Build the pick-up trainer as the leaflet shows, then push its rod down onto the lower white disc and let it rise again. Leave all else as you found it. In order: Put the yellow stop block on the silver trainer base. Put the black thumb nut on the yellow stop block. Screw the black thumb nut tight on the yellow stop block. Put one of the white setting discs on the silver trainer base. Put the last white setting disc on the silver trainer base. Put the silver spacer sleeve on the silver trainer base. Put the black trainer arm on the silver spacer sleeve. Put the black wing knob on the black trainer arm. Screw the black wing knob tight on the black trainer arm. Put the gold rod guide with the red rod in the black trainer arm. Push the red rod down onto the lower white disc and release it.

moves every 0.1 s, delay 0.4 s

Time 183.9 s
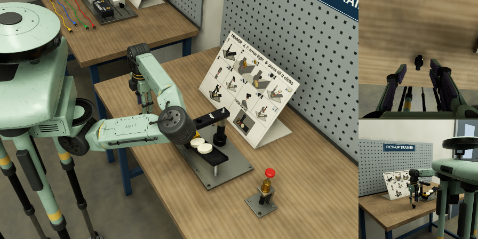C543 R466737524500600500554500416056e501684442

R501504500500500500490
R500508499
R500514499
R500517498500500500487
R500517499
R500515499
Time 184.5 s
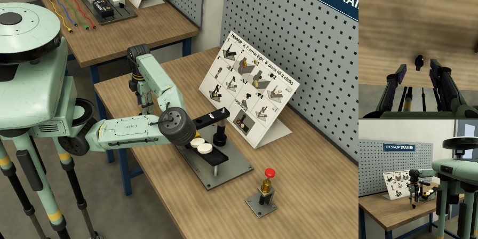C543 R466737524500600500554500416054e502685441

R500511500
R500507499
hold
hold
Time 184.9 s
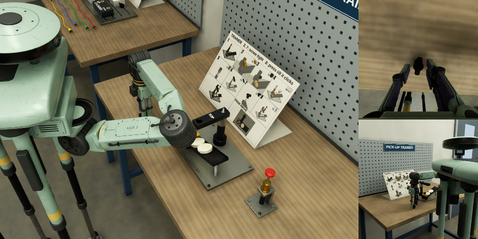C543 R466744524500600500554500416038e502687441

R500500500500500500478
hold
hold
hold
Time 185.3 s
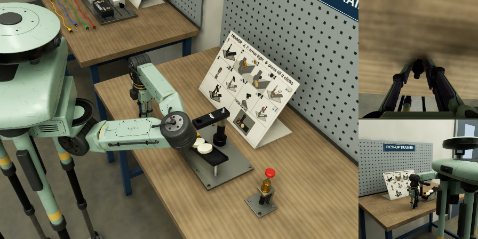C543 R466746524500600500554500416038e503688441

hold
hold
hold
R500500500500500500492
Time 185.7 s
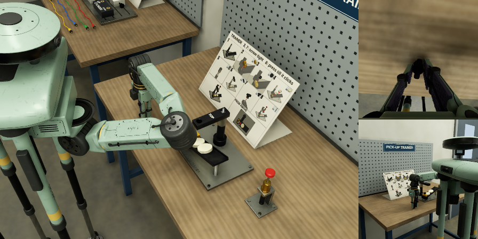C543 R466747524500600500554500416024e503688441

hold
hold
hold
hold
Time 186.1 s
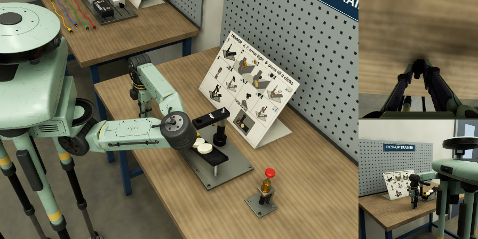C543 R466747524500600500554500416023e503688441

R501493500500497500500
R503485499500494500500
R509476496500486500500
R515469493500477500500e499505492
R523468490500469500500e499509489
R528469487499465500500e495499484
R531471485499463499500e490489480
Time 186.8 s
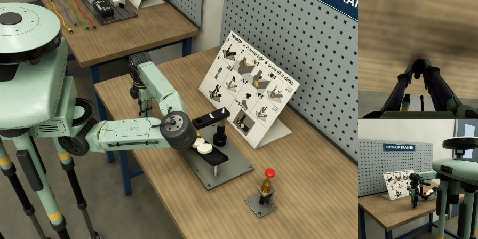C543 R467742523500600500559500419023e502688439

R532473485500463499500e489488481
R534474484500462500500e488488481
R534475484500462500500e488487483
R535475484500462499500e489488486
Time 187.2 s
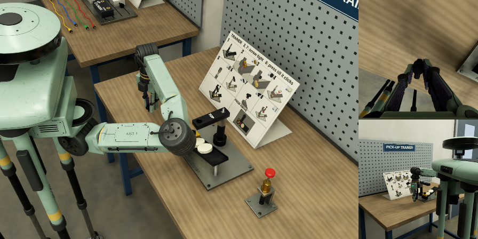C543 R477729519499600500588501453023e500688433

R535476484500463499500e490489489
R536476484499462499500e490487491
R535477484500463499500e491488493
R536477484500461499500e491488494
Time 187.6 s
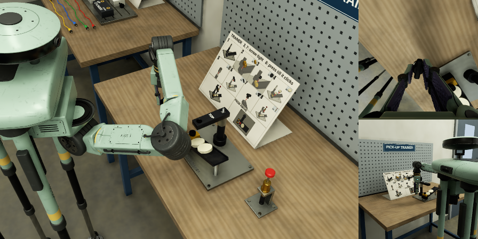C543 R491718512499600500600501505023e495683425

R537478483500462499500e495493498
R536480483500463499500e496492500
R537480483499462499500e498494502
R537481483499461499500e497490504
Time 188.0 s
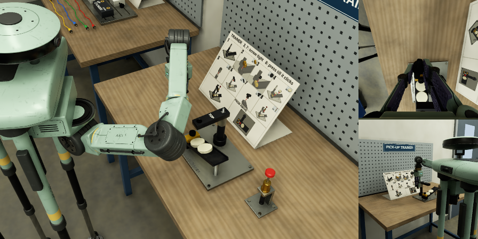C543 R505708506499600500584500555023e492679422

R538482483500462499500e500494506
R538484483500463499500e502496507
R537489483500463499500e501495507
R533497486499467499500e501497506
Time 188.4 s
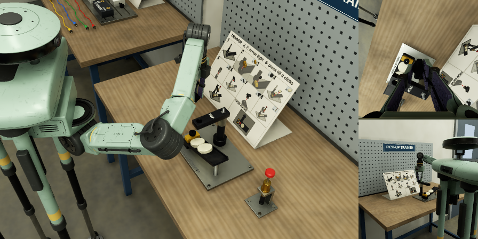C543 R521700499499600500543500590023e491676423

R528504488500473498500e503502503
R517509493500482499500
R508509497500491499500
R502506500
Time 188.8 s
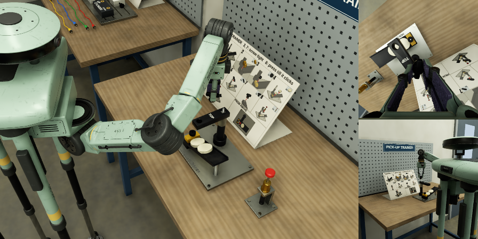C543 R536694491499600500492500600023e491674425

R500502500
R500500500500499500500
hold
hold
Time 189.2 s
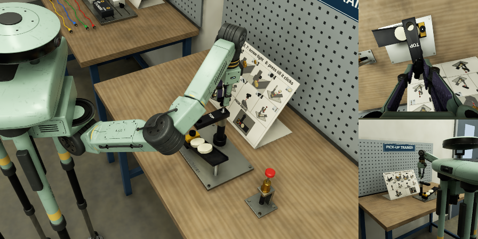C543 R542697489500600500471500596023e492677425

hold
hold
hold
hold
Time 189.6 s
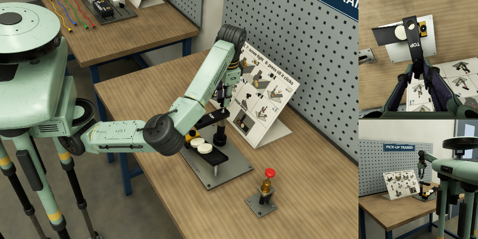C543 R542697489500600500470500595023e492677425

R500501500
R500503500
R501506500
R501507500
R500508501
R500508501
R500507500
R500507500
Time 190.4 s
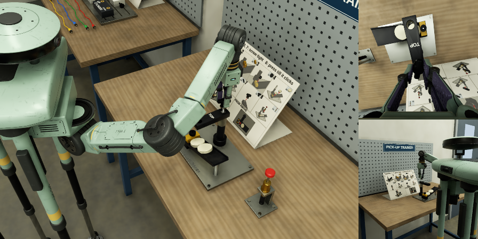C543 R542699489501600500470500595023e493678425

R500504500
R500502501
hold
R500503501
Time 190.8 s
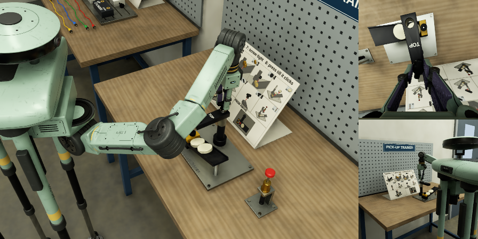C543 R543702489501600500470500595023e493679424

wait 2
R500503500500523500500
R500502500500546500500
R500502501500557501500
R500502501500558501500
R500502501501557500500
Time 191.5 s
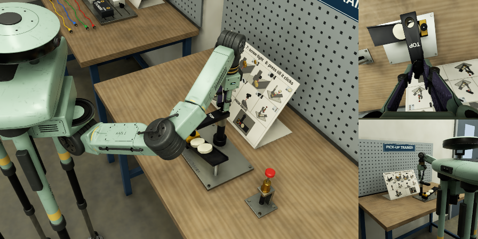C543 R543702489501600500472500596023e493679424

R500502502501558500500
R500502502500558500500e489482501
R500502502500558500500e493489501
R501502502501558500500e497496500
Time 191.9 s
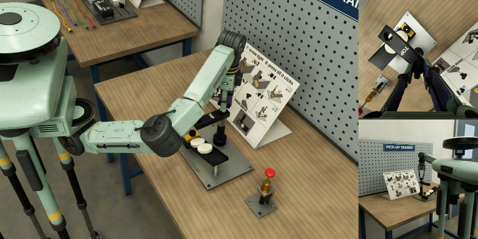C543 R543702489500600500549500587023e490673423

R501502502501559500500e501501500
R501501503500558500500e500500500
R501501503500559500500e501502500
R502501503501558500500e501501500
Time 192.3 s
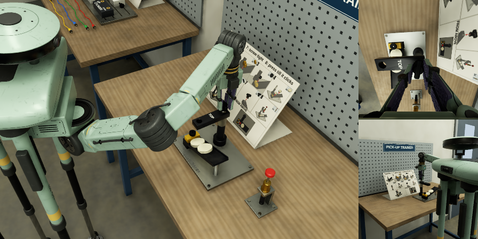C543 R542702488500600499597500523023e487669423

R502501502501558500500e501502500
R502501502501558499500e501500501
R503501502500557499500e501502501
R503501502501559500500e501500501
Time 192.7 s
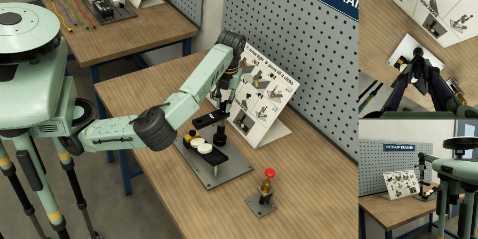C543 R542702488500600499584500445023e487669423

R503501501501559499500e501501500
R503501501500559499500e500500500
R503501501500559499500e499498500
R503500500500559499500e500499500
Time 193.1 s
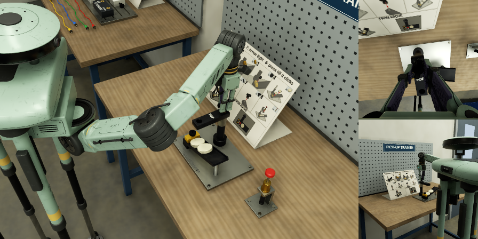C543 R542702489500600499518500402023e487669423

R503500500500558500500e499499500
R503500500500558500500e500501500
R502500500500557499500
R502500499500559500500
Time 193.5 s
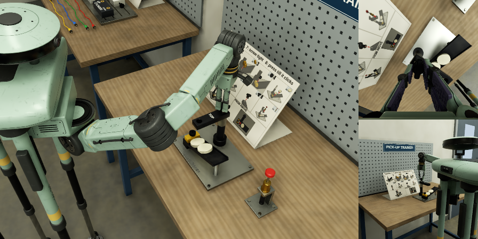C543 R542702489500600500439500420023e487669423

R502500499500556500532e494491501
R501500499500536500500
R501500499500514500500
hold
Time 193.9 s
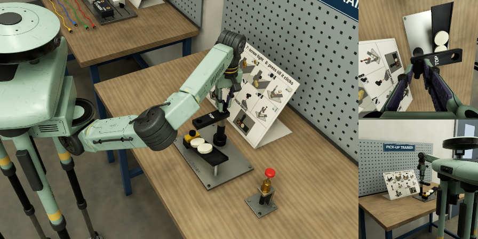C543 R542702489500600500401500490023e485666424

hold
hold
hold
hold
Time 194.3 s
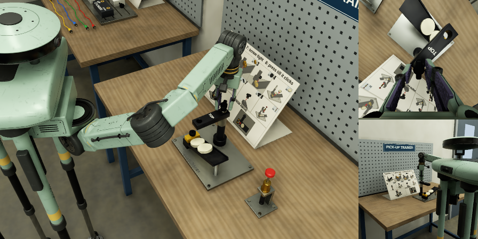C543 R543703489500600500405500532040e485665424

R500500500500496500500
R500500500500477500500
R500500500500456500500
R500500501500444499500e511518498
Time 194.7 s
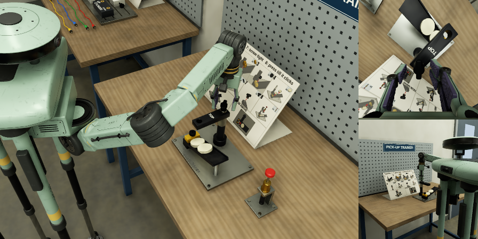C543 R543702489500600500405500532055e485665424

R500501500500442499500
R500501500499441500500
R500500500499441500500
R500500501500442500500
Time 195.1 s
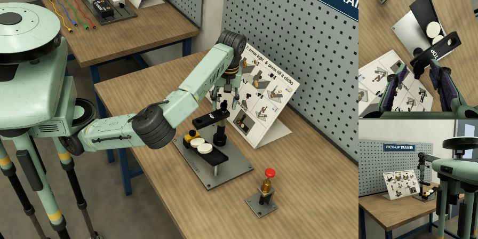C543 R543702489500600500400500491055e487670423

R500500500500442500500
R500500500500441500500e503505501
R500500500500442500500
R500500500500441499500e500499500
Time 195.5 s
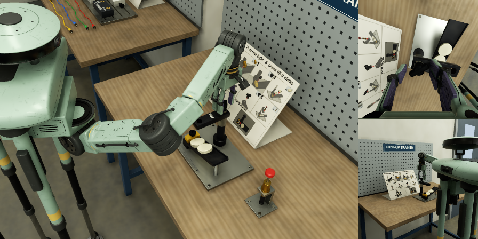C543 R543702489500600500440500420055e491676423

R500500500500441499500e499497500
R500500500499442500500
R500500500499443500500e500500500
R500501500500441500500
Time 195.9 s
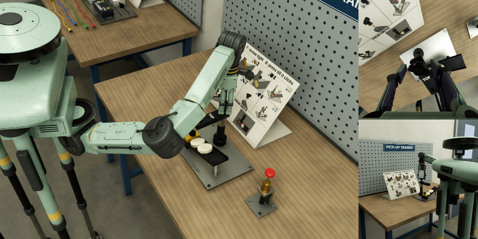C543 R542702489500600500519500402055e492678423

R500500499500442500500e498498499
R500500500500442500500e498497500
R500500500500443500500
R500500500500442500500e500499500
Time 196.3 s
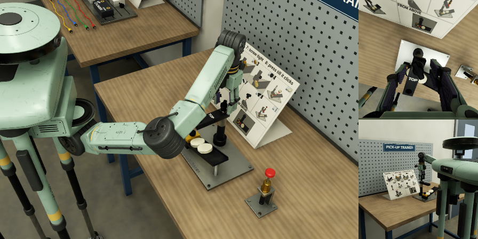C543 R543702489500600499585499448055e492678424

R500501500500441500500
R500499500500441499500e499497500
R500500500500441500500e499498500
R500500500499442500500
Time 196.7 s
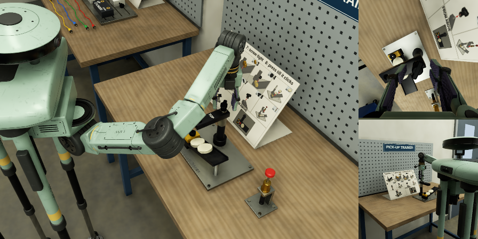C543 R542702489500600500596500527055e492678424

R500500500500442500500e500499500
R500500500500441500500
R500500499500442499500
R500501501500442500500
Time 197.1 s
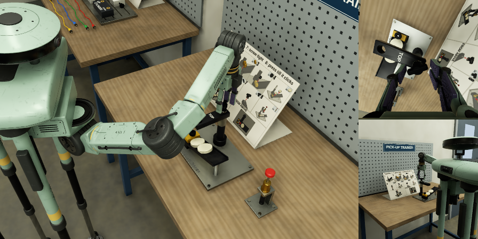C543 R543702489500600500544500590055e492678424

R500500500499446500500e502504502
R500500500500464500500
hold
R500500500500498500500
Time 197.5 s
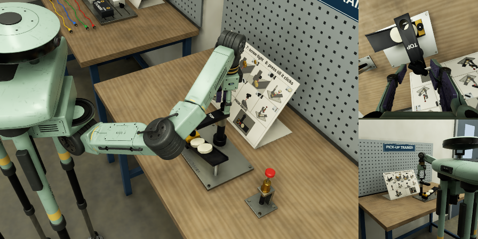C543 R542703489501600500464500593055e494681424

R500500501500500500460
hold
R500500500
hold
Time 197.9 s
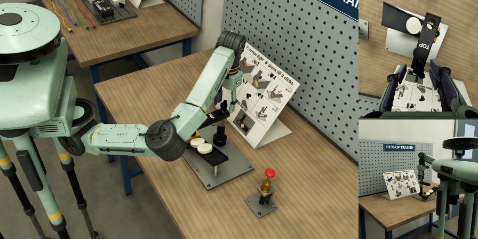C543 R542703489500600500429500570055e494681424

hold
hold
hold
hold
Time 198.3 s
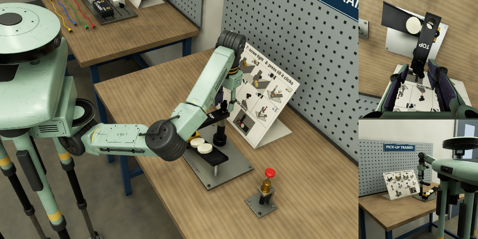C543 R542702489500600500428500570037e494681424

hold
hold
hold
hold
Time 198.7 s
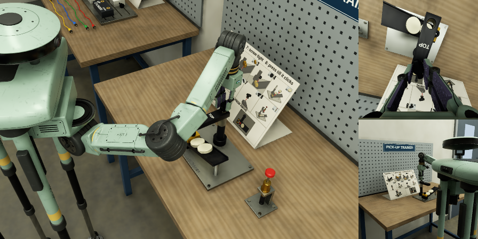C543 R542703489500600500428500570023e494681424

R500500500500523500500e496491499
R500500500500546500500
R500500500500558500500
R500500500500559500500
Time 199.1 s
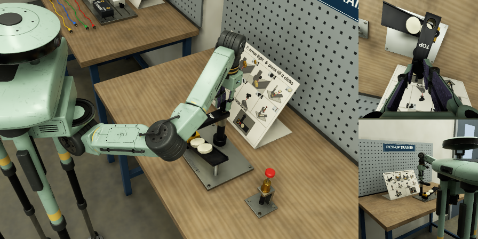C543 R542703489500600500429500570023e494681424

R500500500500558500500
R500500500500559500500
R500500501500559500500
R500500501500559500500
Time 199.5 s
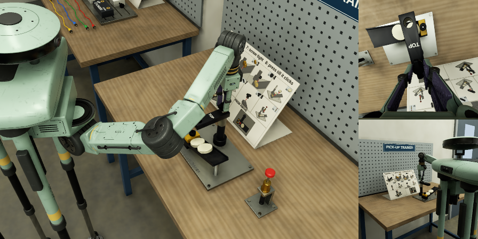C543 R543703489501600500493500600023e491676423

R500500501501558500500e495492500
R500500502501558500500
R501500502501559500500e501501501
R501500502501558500500
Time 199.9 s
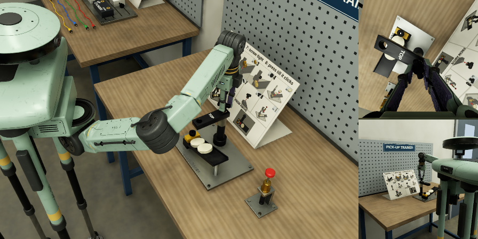C543 R542703489500600499570500572023e487670423

R501500502501558500500e503504500
R501500502501559500500
R502500502501558500500e503504500
R502500502501558500500
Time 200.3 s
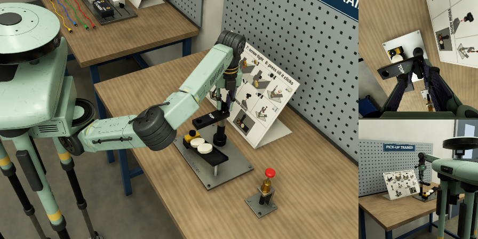C543 R542703488500600499600500498023e486668423

R502500502501558499500e503504500
R503500502501558499500
R503500502501558499500e502504500
R503500501501558499500e500501499
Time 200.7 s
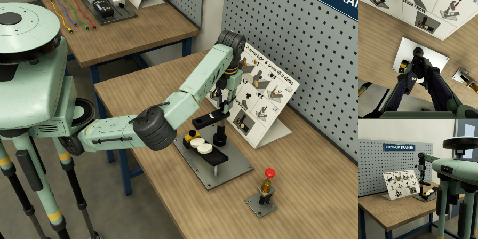C543 R542703489500600499565500424023e486668423

R503500501501558499500e502504499
R503500501500558499500e499499500
R503500500500559499500e501502500
R503500500500559499500e499499499
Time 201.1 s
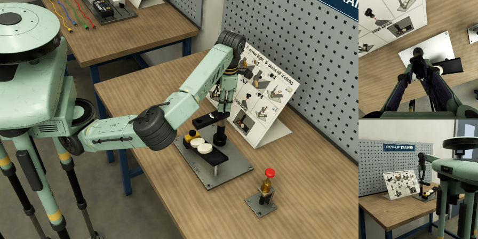C543 R542703489499600500488499401023e487669423

R503500500500559499500e501502499
R502500500500559499500e499498500
R502500499500558499500
R502500499500555499532
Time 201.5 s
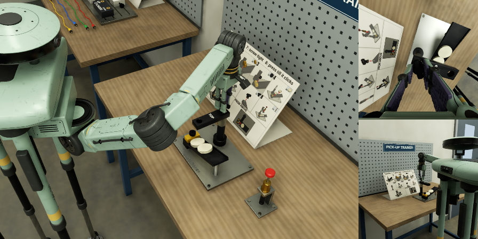C543 R542703489499600500419499442023e487669423

R501500499500535500500
R501500500500514500500
R501500500
hold
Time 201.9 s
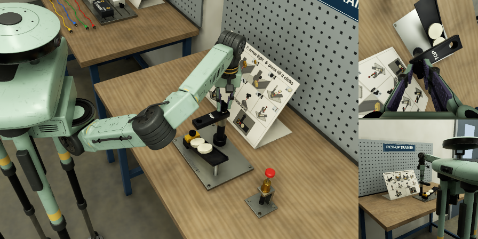C543 R542703489500600500402500520025e485666424

hold
R500500500500496500500
R500500500500477500500
R500500500500456500500
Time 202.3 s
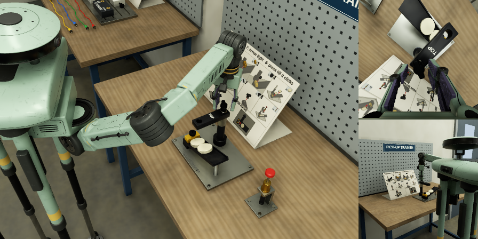C543 R543703489500600500405500532055e484665424

R500500499500445500500
R500500500500443499500
R500500501500442499500e511518499
R499500500499441500500
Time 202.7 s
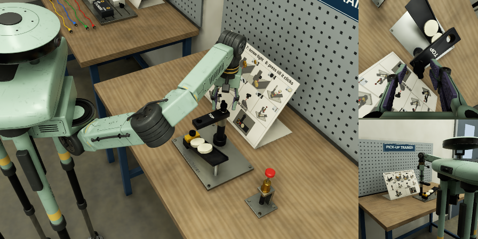C543 R543703489500600500400500501055e486667424

R500501500499443500500
R500501500500443500500
R500500500500442500500
R500500500500443500500e501502501
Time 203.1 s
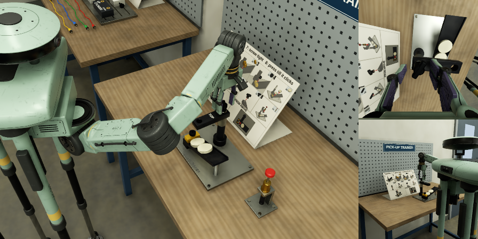C543 R542703489500600500432500427055e490674423

R500500500500442500500
R500500500500443499500e499497500
R500500500500443499500
R500500500499442500500e500500500
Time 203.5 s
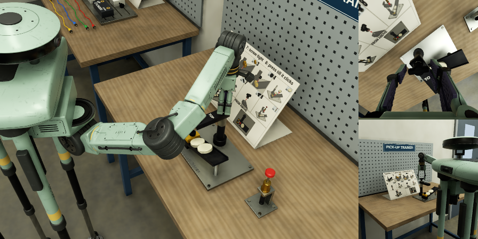C543 R543703489500600500507500400055e492678423

R500500500499442500500e499498501
R500500500500442500500
R500500499500442500500e498497499
R500500500500441500500
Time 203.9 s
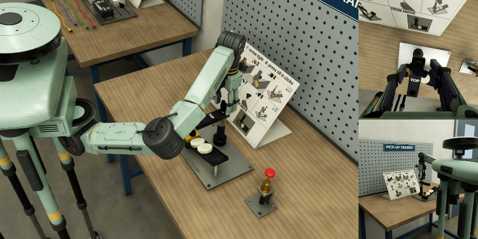C543 R542703489500600500578500437055e492679423

R500500500500442500500e501501500
R500500501500442500500e499499500
R500500500500443500500
R500500500500443500500e500500500
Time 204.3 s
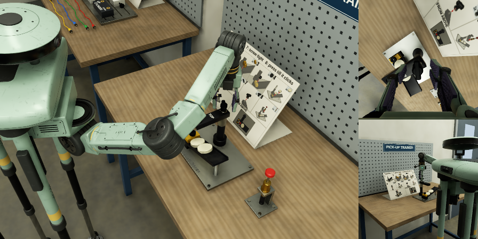C543 R543703489500600500599500515055e492678423

R500500500500443500500e499499499
R500500500500445499500
R500500500500465499500
R501501500500487500500
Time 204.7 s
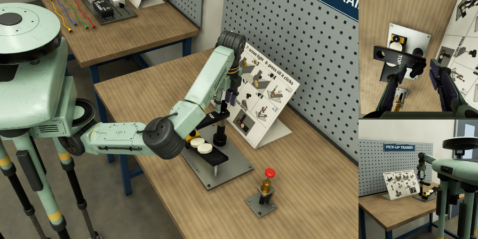C543 R542703489500600500557500582055e492679423

R500500500
R500499500499500500482
hold
R500500500500500500500
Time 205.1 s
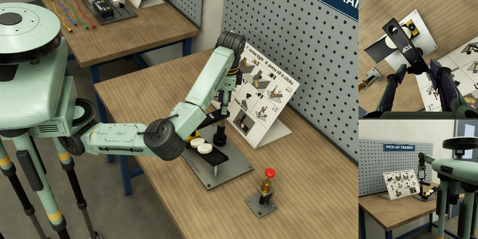C543 R543703489500600500508500600055e493680423

hold
hold
hold
hold
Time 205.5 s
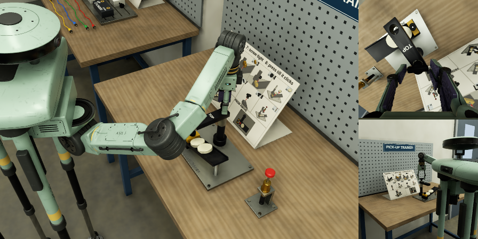C543 R543703489500600500508500600055e493679424

hold
hold
hold
hold
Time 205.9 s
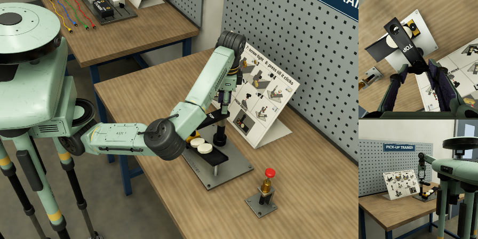C543 R543703489500600500508500600046e493679424

hold
R500500501500523500500
R500500501500546500500
R500500501500557500500
